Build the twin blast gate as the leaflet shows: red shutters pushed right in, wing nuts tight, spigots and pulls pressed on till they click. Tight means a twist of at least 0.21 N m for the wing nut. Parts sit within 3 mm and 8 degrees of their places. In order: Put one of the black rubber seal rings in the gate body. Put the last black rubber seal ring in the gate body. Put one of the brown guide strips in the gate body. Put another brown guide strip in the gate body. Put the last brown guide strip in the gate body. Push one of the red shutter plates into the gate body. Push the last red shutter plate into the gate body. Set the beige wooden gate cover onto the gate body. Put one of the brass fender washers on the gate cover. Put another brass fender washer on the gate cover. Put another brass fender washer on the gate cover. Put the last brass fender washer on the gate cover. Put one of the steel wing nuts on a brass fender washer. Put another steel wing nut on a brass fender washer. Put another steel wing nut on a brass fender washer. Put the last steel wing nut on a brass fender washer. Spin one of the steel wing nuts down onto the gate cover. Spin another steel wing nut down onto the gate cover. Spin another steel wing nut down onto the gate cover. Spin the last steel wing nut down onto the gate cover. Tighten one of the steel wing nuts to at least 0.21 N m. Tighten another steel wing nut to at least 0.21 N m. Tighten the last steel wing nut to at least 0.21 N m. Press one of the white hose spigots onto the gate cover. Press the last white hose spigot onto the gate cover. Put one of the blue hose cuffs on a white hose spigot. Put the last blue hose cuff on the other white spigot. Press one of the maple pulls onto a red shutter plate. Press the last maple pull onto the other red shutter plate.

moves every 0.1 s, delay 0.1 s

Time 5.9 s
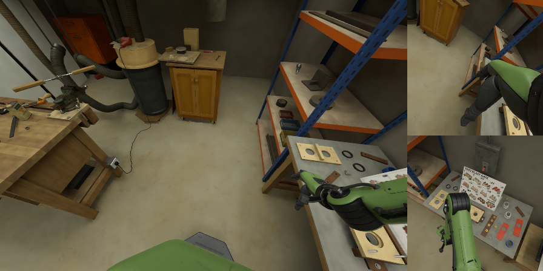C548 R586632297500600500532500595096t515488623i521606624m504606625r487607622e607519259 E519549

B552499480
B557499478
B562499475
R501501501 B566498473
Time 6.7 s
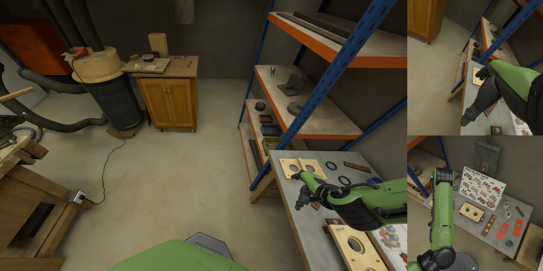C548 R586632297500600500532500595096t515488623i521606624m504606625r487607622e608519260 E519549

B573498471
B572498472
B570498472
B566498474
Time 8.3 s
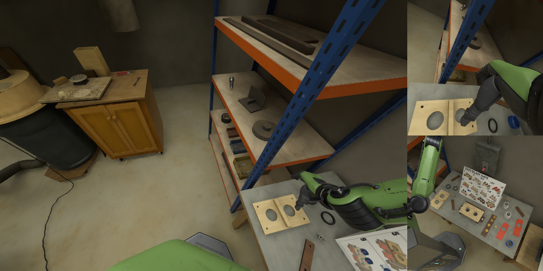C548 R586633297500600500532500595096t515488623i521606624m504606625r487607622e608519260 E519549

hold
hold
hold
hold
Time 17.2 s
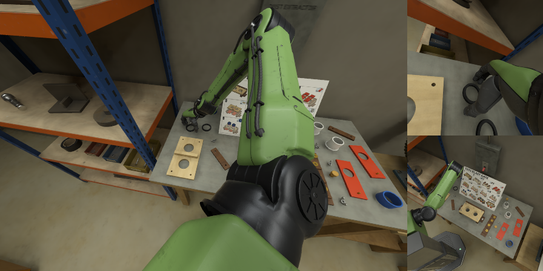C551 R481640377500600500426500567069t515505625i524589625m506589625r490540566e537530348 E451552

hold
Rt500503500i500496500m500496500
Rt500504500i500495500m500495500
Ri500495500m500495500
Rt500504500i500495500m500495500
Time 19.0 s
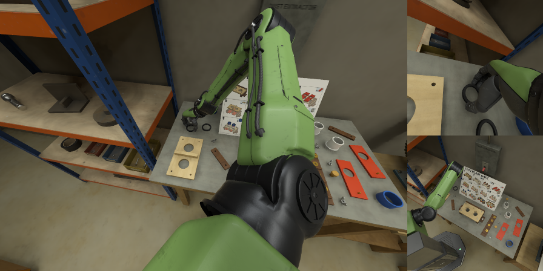C551 R481640377500600500426500567046t515514624i523575625m506575625r490540563e537530348 E451552

R499489500r500500497e501490500
R500481499e502483500
R501474499t501509499r500501497e505478499
R501470499e508477499
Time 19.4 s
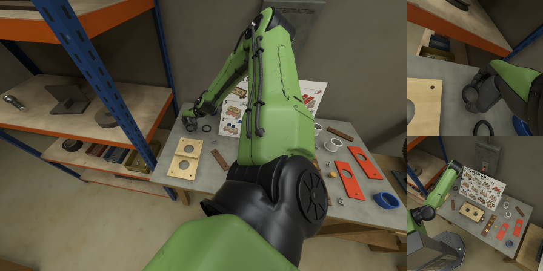C551 R481640376500600500426500567045t515514624i524574626m506574625r490540559e537530347 E451552

R500472500e505477499
R500475500r500501498e501478500
R500476500e500478500
R501476499e501478500
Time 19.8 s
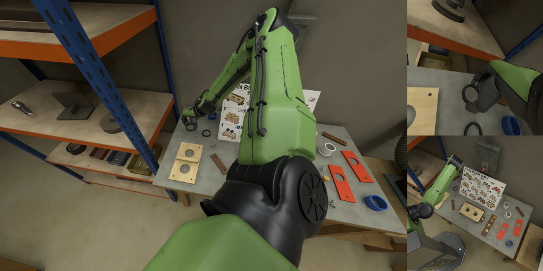C551 R481638377499600501426498567045t515514624i524574626m506574625r490541557e538530347 E451552

R501475499e502478500
R501477499e499478500
R501483499e493478501
R500491500e494487501
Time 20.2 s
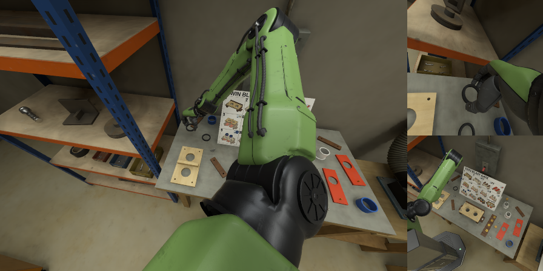C551 R481639377499600501426499567045t515514624i524574626m506574625r490542556e538530347 E451552

hold
hold
hold
hold
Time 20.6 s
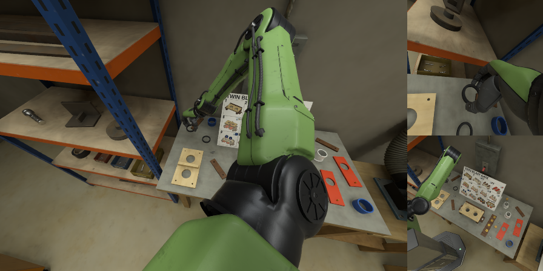C551 R481640376500600500426500567045t515514624i524574626m506574625r490542556e537530348 E451552

hold
hold
hold
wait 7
R501501496499497499500
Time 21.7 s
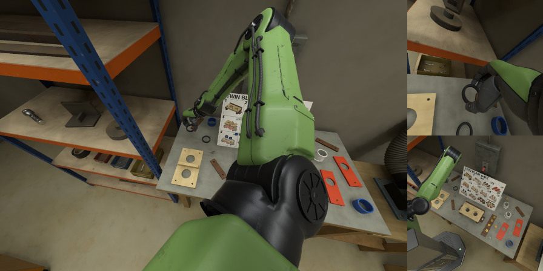C551 R481640377500600500426500567045t515514624i524574626m506574625r490542556e537530347 E451552

R501502492499494498500
R502504488499492498500
R503505485499489497500t501508499i499496499m500496499r500500501
R503506483498486496500
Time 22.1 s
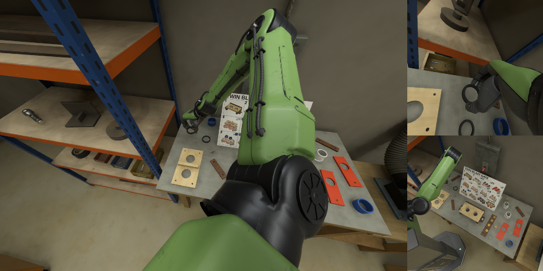C551 R482641374502600499421502562045t515514624i524574626m506574625r490542556e538531347 E451552

R502505482498485496500
R503505481498485497500
R503505481498485498500
R503504482498484498500r500500501
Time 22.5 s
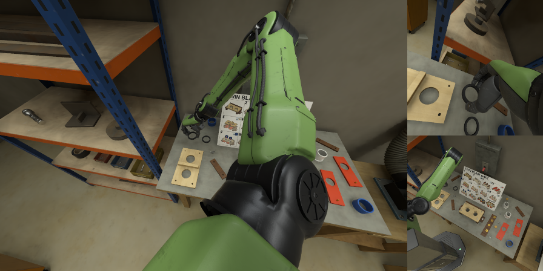C551 R483643365508600498409508541045t516514624i523575625m506574625r490542557e540531347 E451552

R503504482499484498500
R503503483499484499500
R503503483499484500500
R504503482499484500500
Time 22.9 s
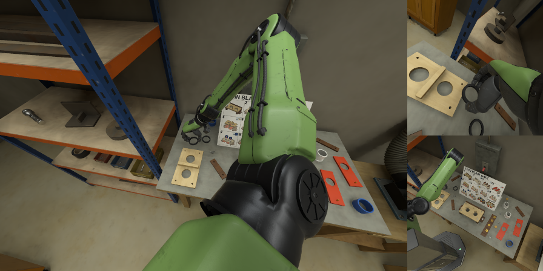C551 R485645357511599498402511518045t516514624i523575625m506574625r490542558e541533347 E451552

R504503481498484500500
R503502481498484501500
R502501481499485502500
R501500482499485502500
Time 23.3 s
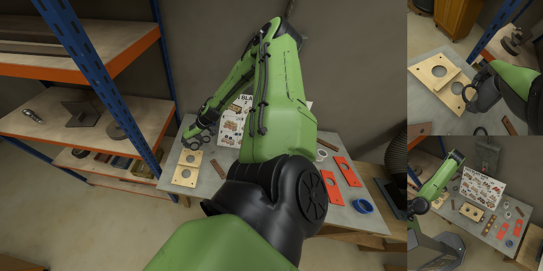C551 R486646349510600499401510494045t516514624i523575625m506574625r490542558e543534347 E451552

R501499482499484503500
R501499482499484503500t499508499
R501498482499485504500
R502498484499486504500
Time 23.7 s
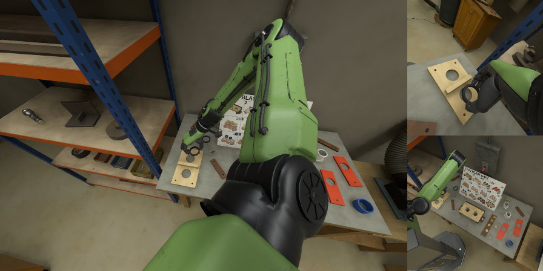C551 R486646343506600500404506474045t515514624i523574625m506574625r490542558e544535347 E451552

R502498486499488504500
R502499489500490503500
R501499492500493502500
hold
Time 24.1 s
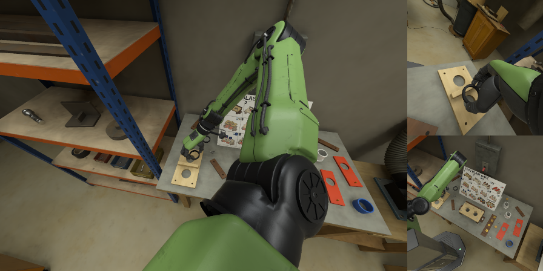C551 R486645337501600500410500456045t514514624i523574625m506574625r490542558e545536347 E451552

R500499498
R500499499500500500500
R500500500
hold
B500500494
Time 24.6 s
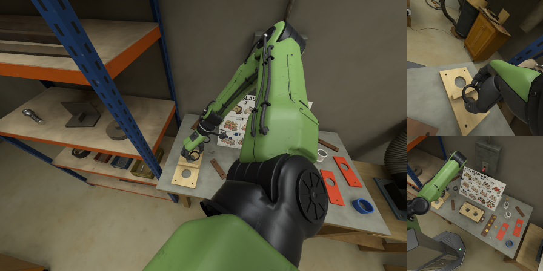C551 R487645335500600500411500454045t514514624i523574625m506574625r490542558e546536347 E451552

B500500482
Rt501508499 B500500468
R501500500 B500500455
B500500445
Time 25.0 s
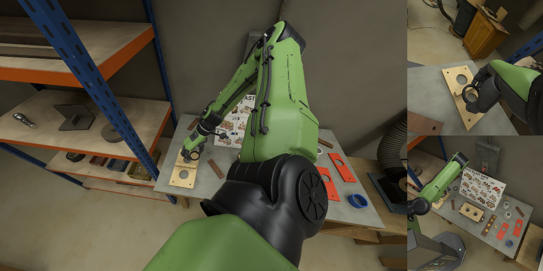C551 R487645335500600500411500454045t514514624i523574625m506574625r490542558e546536347 E451552

B500500436
B500500430
B500500426
B500500423
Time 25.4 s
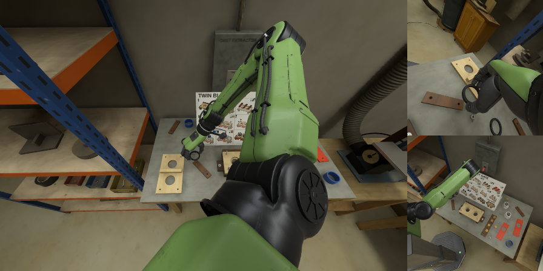C551 R487645336500600500411500454045t515514624i523574625m506574625r490542558e549536346 E451552

B500500423
B500500425
B500500430
B500500437
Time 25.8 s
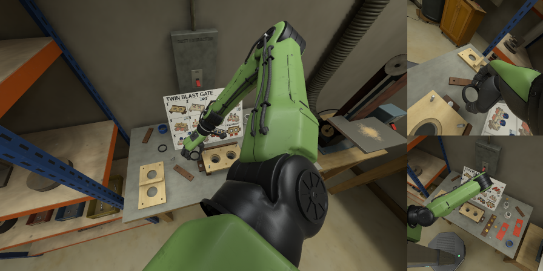C551 R487645336500600500411500454045t515514624i523574625m506574625r490542558e546536347 E451552

B500500446
B500500458
B500500470
B500500482
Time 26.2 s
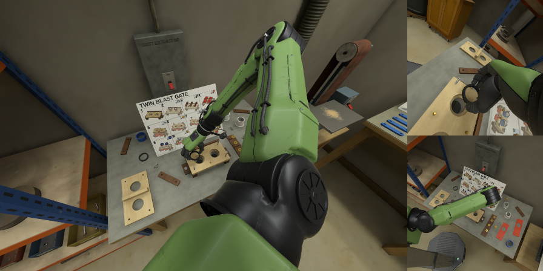C551 R487645336500600500411499454045t515514624i523574625m506574625r490542558e546536347 E451552

hold
hold
hold
hold
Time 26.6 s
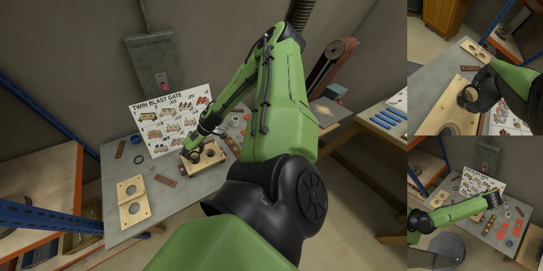C551 R487645336500600500411500454045t515514624i523574625m506574625r490542558e546536347 E451552

hold
hold
R501501499
hold
hold
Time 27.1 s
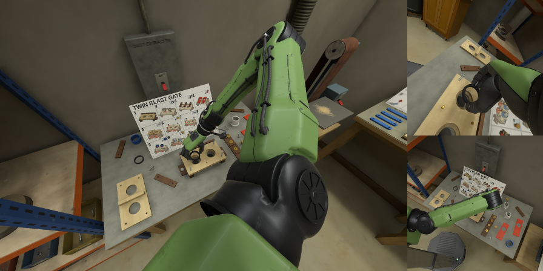C551 R487645335500600500411500454045t515514624i523574625m506574625r490542558e546536347 E451552

hold
R500502500
R500509500e500509500
R500516500e500517500
R499520500e500520500
